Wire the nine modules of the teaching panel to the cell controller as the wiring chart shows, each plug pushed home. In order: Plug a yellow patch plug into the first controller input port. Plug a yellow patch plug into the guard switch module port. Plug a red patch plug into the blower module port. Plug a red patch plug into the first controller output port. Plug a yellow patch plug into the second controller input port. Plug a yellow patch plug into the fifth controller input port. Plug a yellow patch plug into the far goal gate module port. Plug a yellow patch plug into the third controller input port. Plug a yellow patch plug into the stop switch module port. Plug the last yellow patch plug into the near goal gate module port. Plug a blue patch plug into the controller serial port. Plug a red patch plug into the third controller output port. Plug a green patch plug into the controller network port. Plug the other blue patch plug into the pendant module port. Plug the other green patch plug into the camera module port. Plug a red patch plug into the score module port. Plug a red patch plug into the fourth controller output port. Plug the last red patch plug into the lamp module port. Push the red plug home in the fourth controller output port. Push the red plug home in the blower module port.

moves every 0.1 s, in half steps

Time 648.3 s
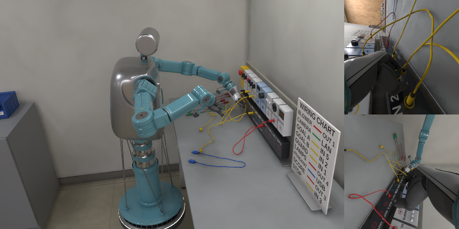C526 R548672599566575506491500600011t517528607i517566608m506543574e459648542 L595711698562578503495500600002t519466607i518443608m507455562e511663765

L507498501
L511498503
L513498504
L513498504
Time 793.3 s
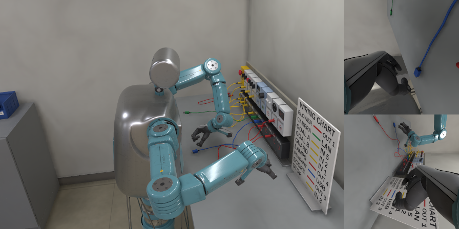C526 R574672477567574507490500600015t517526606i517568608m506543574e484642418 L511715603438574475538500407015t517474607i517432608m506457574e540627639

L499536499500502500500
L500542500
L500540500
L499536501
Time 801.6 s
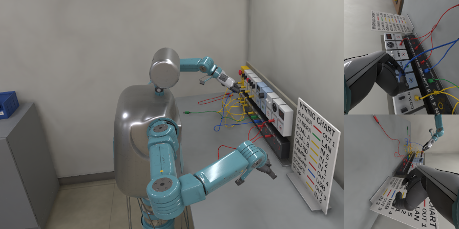C526 R574672477567574507490500600015t517526606i517568608m506543574e484642418 L573664645558575532451500587005t517467607i518440608m507455563e476635689

L517542514500536500500
L519544512501536499500
L524546512501538499500
L539548515500534500500
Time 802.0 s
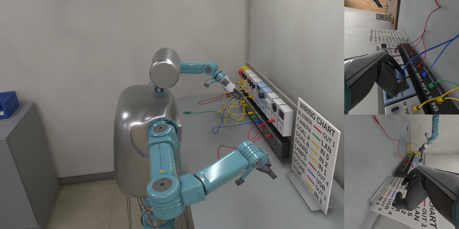C526 R574672477567574507490500600015t517526606i517568608m506543574e484642418 L578674647565575516477500597005t517467607i518440608m507455563e477637689

L560550513500526500500t502485492i503515491e566480491
L568544510500518497500t502488494i502512493m500500499e573480487
L560530507t502491496i502510495
L538518503500502500500t502490495i501511494
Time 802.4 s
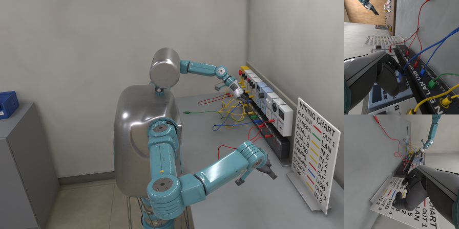C526 R574672477567574507490500600015t517526606i517568608m506543574e484642418 L591683649567574506490500600005t517468607i518440608m507455562e491634686

L516506501t502488494i503512493
L504500501t501492496i502509495
hold
L500500500
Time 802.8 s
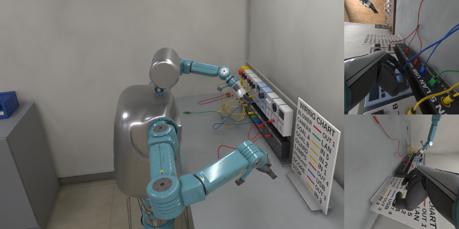C526 R574672477567574507490500600015t517526606i517568608m506543574e484642418 L593684649567574506490501600005t517468607i520440608m507455562e493633685

hold
hold
L511500500496500504500
L520498500490498507500
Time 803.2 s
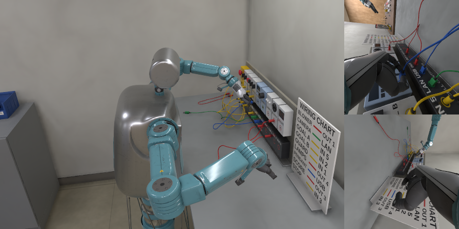C526 R574672477567574507490500600015t517526606i517568608m506543574e484642418 L594684649566575505490501600005t517468607i519440608m507455562e494633685

L523498499
L518500501
L514500500
L510500501
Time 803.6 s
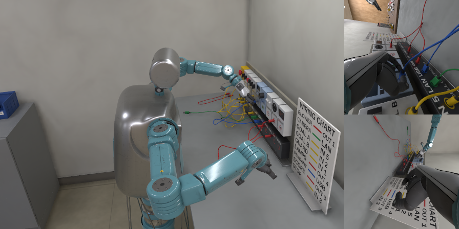C526 R574672477567574507490500600015t517526606i517568608m506543574e484642418 L598684649564577503489504599005t517468607i519440608m507455562e498634683

L508500500500500500500
L507500501
L506500500
L507500501
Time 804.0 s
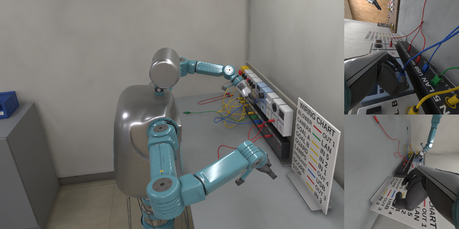C526 R574672477567574507490500600015t517526606i517568608m506543574e484642418 L599684649564577503490504599005t518468607i519440608m507455562e500634683

L507500501t501490496i501510494m500500501
L507500501t501489495i501512493
L507500501t501487494i501513492
Lt501485492i502514491
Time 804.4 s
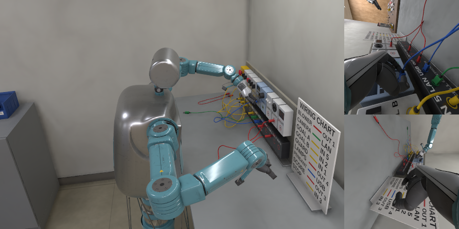C526 R574672477567574507490500600015t517526606i517568608m506543574e484642418 L600684649564577503490504599005t518468607i518440608m507455563e500634682

Lt501484491i503516490
Lt501483491i503516490
L504500498i497516489
hold
